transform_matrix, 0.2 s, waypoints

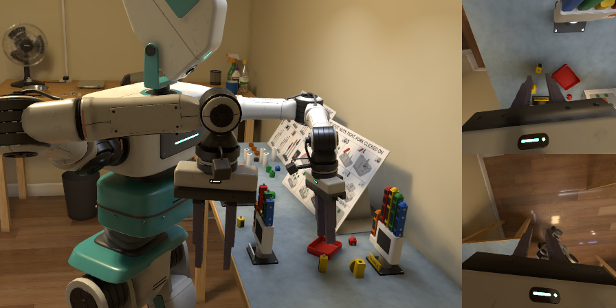R 430 -331 1118, 0 0 -100, -90 -44 0, 36. L 475 171 956, 13 3 -99, -73 68 -7, 36. Base. Camera 796 -957 1553, -45 83 -32, 87 49 5
right matrix: 0.439 -0.899 -0.004 0.430 -0.899 -0.439 0.001 -0.331 -0.003 0.003 -1.000 1.118; gripper: 0.036
left matrix: -0.675 -0.726 0.131 0.475 -0.729 0.684 0.033 0.171 -0.114 -0.073 -0.991 0.956; gripper: 0.036
base: 0.000 0.000 0.000

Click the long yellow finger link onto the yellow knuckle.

right matrix: 0.438 -0.899 -0.002 0.430 -0.899 -0.438 0.003 -0.331 -0.003 0.000 -1.000 1.118
left matrix: -0.324 -0.944 0.068 0.474 -0.943 0.328 0.054 0.172 -0.073 -0.047 -0.996 0.950
